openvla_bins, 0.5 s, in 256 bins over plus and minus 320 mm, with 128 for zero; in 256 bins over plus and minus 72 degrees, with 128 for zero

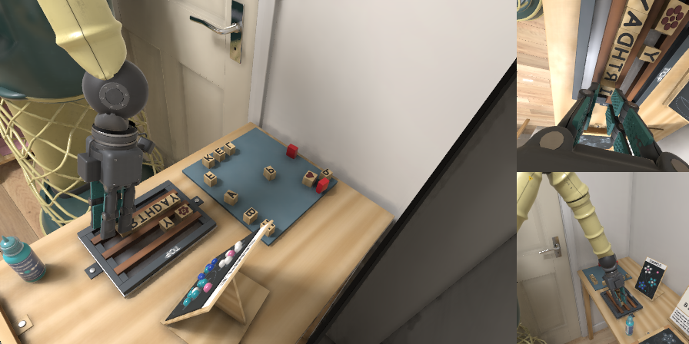R -255 84 546, -22 88 41, 74 43 -52, 23. Camera 536, 10 -69 -71

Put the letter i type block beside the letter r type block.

130 132 130 137 122 135 34
